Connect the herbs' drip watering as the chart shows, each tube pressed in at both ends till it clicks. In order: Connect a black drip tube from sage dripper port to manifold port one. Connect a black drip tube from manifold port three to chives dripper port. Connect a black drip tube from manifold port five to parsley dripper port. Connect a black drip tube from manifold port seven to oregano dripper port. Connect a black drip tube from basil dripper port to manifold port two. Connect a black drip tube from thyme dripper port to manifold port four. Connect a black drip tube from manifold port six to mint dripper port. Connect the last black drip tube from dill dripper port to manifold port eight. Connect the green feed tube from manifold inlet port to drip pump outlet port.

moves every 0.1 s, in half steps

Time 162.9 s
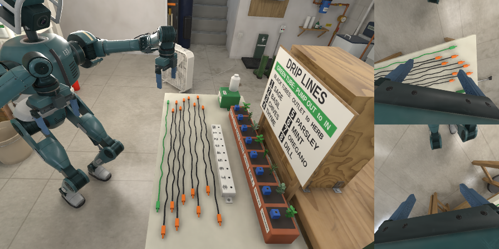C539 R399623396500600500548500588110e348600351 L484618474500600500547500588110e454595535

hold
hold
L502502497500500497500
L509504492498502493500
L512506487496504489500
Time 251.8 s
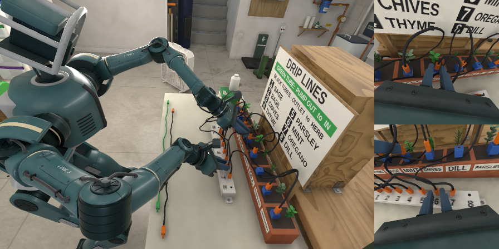C539 R547647376579557523528500404017e471589302 L568629404579557476471500404016e478579471

R463466490492494507500 L447458517506510505500
R459468484482486514500 L443460519513520510500
R460470477477482518500 L441464525516522512500e466454542
R459476472473482520500e469454484 L438470529518522513500e465460544
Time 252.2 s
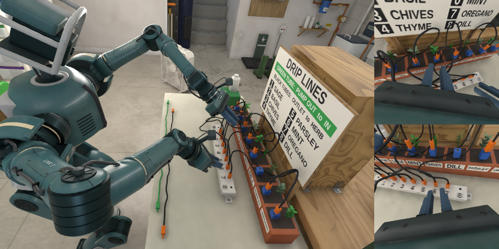C539 R538640372570567522538491408017e465577299 L555620409571564472458506409016e471570481

R458480469473480520500e472472481 L439474534518522513500e464472548
R461484466474480521500e472476481 L440480540515524514500e466484552
R462486461474480521500 L443486545515522514500
R463488460473480520504 L447494547516522512504
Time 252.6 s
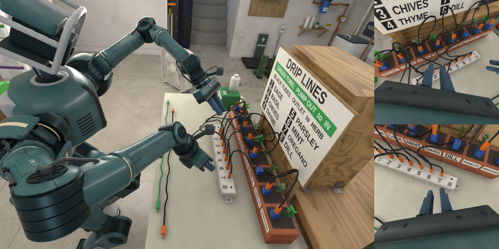C539 R529637364556581517554480418017e459572295 L542616418560574469443512419018e463565492

R465490456472480521500 L449502551516522512500
R465492456473480522500 L448506556516522512500
R463492457474480521500 L448510559516522515500
R461492458473480520500 L451512558516522515500
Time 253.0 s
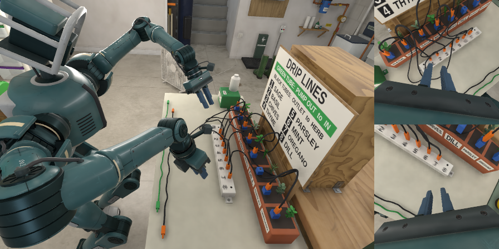C539 R522635355543590509567475430021e454569292 L532617428549581469431515429021e456568503

R464492458473482520500 L453512559516522512500
R464492458473482520500 L450512560516522512503
R463494457473480520503 L448510559516522512500
R464494455473480520500 L449508557516522512496
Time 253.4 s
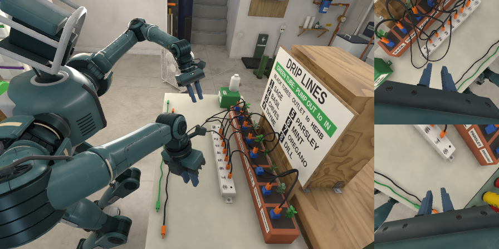C539 R513633345527596493582473449024e452567291 L519620442535589472417516446023e449571512

R465494456474482521500e495500496 L451508555518522513500e468506526
R465494456473482520496e498504496 L449510557516522515500e469506524
R464496455472480521500 L449510557515522514500e468510526
R463498457472480521500 L451512558516522512500
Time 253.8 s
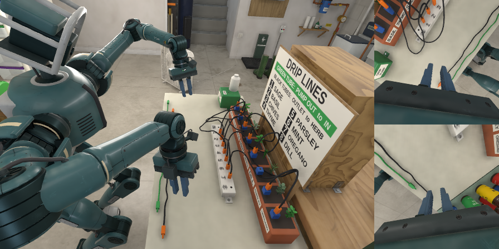C539 R505632335515596477592478467020e451567290 L508622455522595478408513463020e442573518

R463504457474482521500 L452516557516520512500
R465510456474482521500 L453524555518520513504
R467516460473480520500 L456530552518522513500
R468526466473480520504 L458536549516522512497
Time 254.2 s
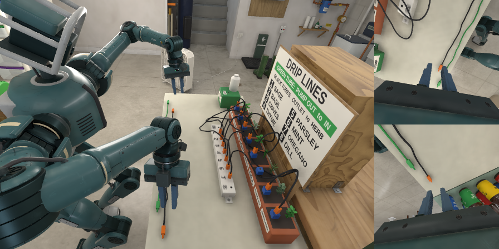C539 R497634326506591459598487485020e450566290 L498628466511599487402508480024e436578523

R476538475474480518500 L463548540516522512500
R483546482476482519500 L472558531516520512500
R490546490478486516497 L483558520514518511500
R496542495484488511500 L493552510511516508500e515500494
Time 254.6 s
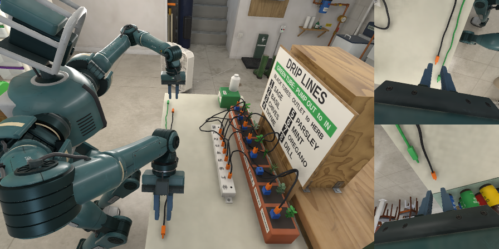C539 R494643323501584445600497497021e456568294 L493638472502600496400502493021e435582525

R498534499492494507500 L498542503
R500524500 L500532500
R502512501 L500518500500500500500
hold
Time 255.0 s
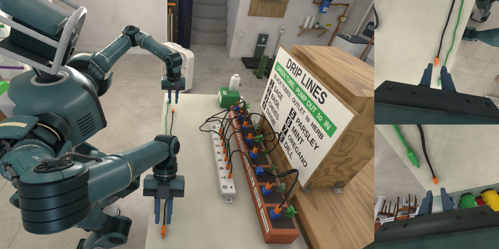C539 R494648323500582443600500500021e459570296 L492645472500600499400500497021e437582524

hold
hold
R501504498 L500506500517500500500
R501510498 L500512500532500501500
R501514498e505516494 L501516498537500500500e549484465
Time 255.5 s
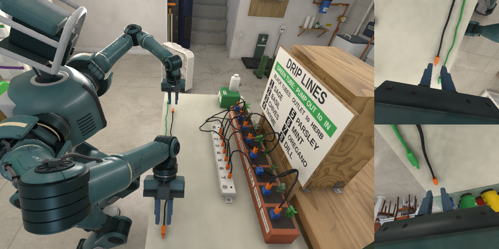C539 R494649322500582443600500500021e460571296 L492647472499599511400500498021e442580521

R503512500e504522491 L500516500537500500500e552490464
R501512498 L499516502537500500500
R501512498 L498514499537500500500
R500514500 L498514499536502502500
